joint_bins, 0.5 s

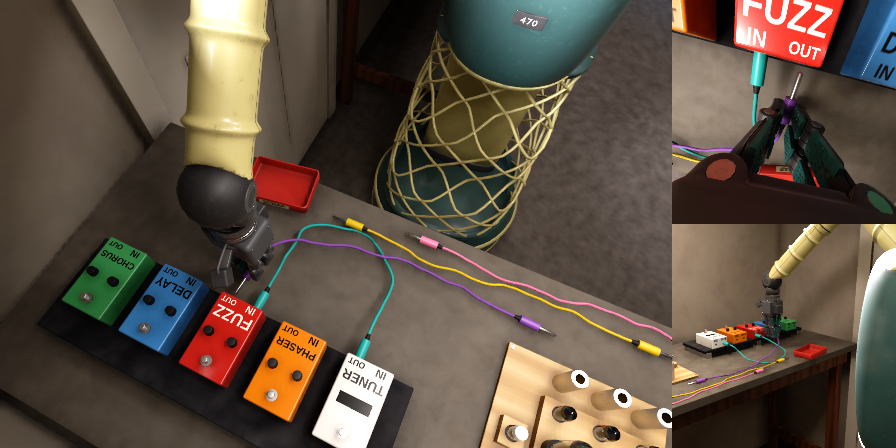R joints 134 14 8 91 -21 -47 16, 809 -289 927, -4 1 -100, -11 -99 0, 13. Torso joints 605. Camera 1002 -72 1575, -42 -17 -89, -39 92 1

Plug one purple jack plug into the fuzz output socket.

126 128 129 126 125 128 121 0 128
